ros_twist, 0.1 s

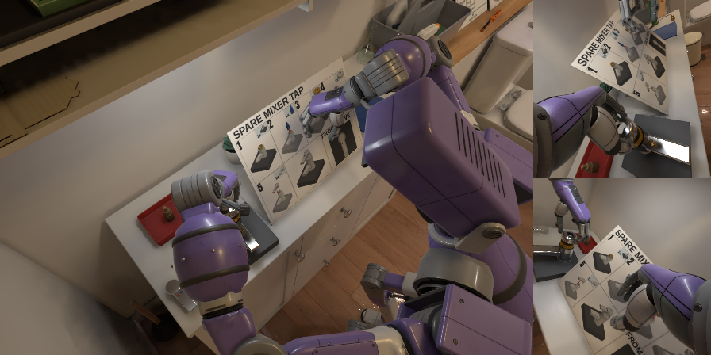R 447 -157 215, 0 0 -100, 99 14 0, 38, tips 15 20 125, 24 73 125, 6 73 126, -10 41 66. L 572 95 151, -1 5 -100, -31 95 5, 40, tips 15 -19 124, 24 -74 125, 6 -75 125, -10 -43 55. Camera 308 401 825, 27 -51 -82, -89 -45 -2

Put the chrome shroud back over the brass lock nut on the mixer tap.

right_twist: {linear: {x: 0.000, y: 0.000, z: 0.000}, angular: {x: 0.00, y: 0.00, z: 0.00}}
right_gripper: {position: 0.038}
right_thumb: {thumb_x: 0.000, thumb_y: 0.000, thumb_z: 0.000}
right_index: {index_x: 0.000, index_y: 0.000, index_z: 0.000}
right_middle: {middle_x: 0.000, middle_y: 0.000, middle_z: 0.000}
right_ring: {ring_x: 0.000, ring_y: 0.000, ring_z: 0.000}
left_twist: {linear: {x: 0.003, y: -0.002, z: -0.023}, angular: {x: 0.07, y: 0.01, z: -0.01}}
left_gripper: {position: 0.026}
left_thumb: {thumb_x: 0.000, thumb_y: 0.000, thumb_z: 0.000}
left_index: {index_x: 0.000, index_y: 0.000, index_z: 0.000}
left_middle: {middle_x: 0.000, middle_y: 0.000, middle_z: 0.000}
left_ring: {ring_x: 0.000, ring_y: 0.000, ring_z: 0.000}
